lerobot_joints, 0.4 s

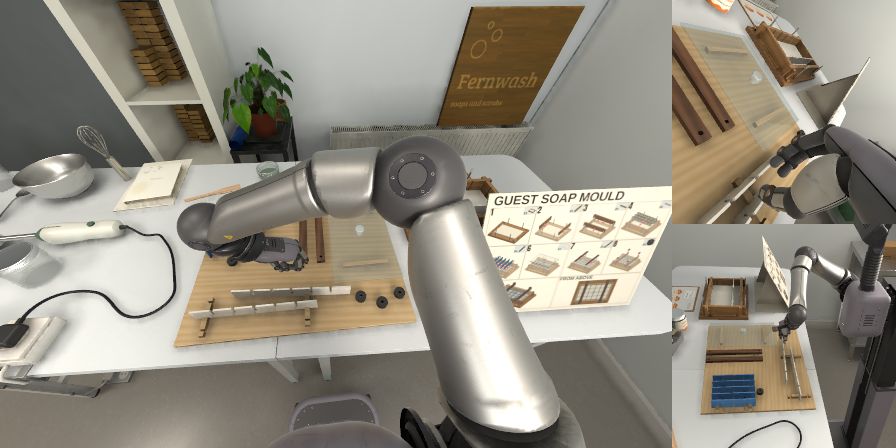R joints 127 -6 65 93 119 100 -17, 390 70 137, 0 0 -100, 18 -98 0, 18, tips 13 24 104, 20 55 106, 6 54 105, -8 34 55. Torso joints 844. Base. Head -6 49. Camera 129 -8 564, 66 -6 -75, -10 -100 0
{"j1.pos": 127.0, "j2.pos": -6.2, "j3.pos": 64.8, "j4.pos": 92.8, "j5.pos": 118.6, "j6.pos": 99.8, "j7.pos": -17.5, "grip.pos": 22, "thumb_x.pos": 12.5, "thumb_y.pos": 23.9, "thumb_z.pos": 104.4, "index_x.pos": 19.6, "index_y.pos": 55.0, "index_z.pos": 105.6, "middle_x.pos": 5.5, "middle_y.pos": 54.2, "middle_z.pos": 105.3, "ring_x.pos": -8.4, "ring_y.pos": 33.9, "ring_z.pos": 55.3, "t1.pos": 843.7, "forward.pos": 0.0, "left.pos": 0.0, "turn_left.pos": 0.0, "pan.pos": -5.6, "tilt.pos": 48.7}

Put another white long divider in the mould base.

{"j1.pos": 129.2, "j2.pos": -6.5, "j3.pos": 70.6, "j4.pos": 102.6, "j5.pos": 104.7, "j6.pos": 92.0, "j7.pos": -35.4, "grip.pos": 23, "thumb_x.pos": 12.6, "thumb_y.pos": 23.8, "thumb_z.pos": 104.5, "index_x.pos": 19.5, "index_y.pos": 55.0, "index_z.pos": 105.6, "middle_x.pos": 5.5, "middle_y.pos": 54.3, "middle_z.pos": 105.3, "ring_x.pos": -8.5, "ring_y.pos": 33.9, "ring_z.pos": 55.1, "t1.pos": 843.7, "forward.pos": 0.2, "left.pos": -0.2, "turn_left.pos": 0.0, "pan.pos": -5.6, "tilt.pos": 48.7}
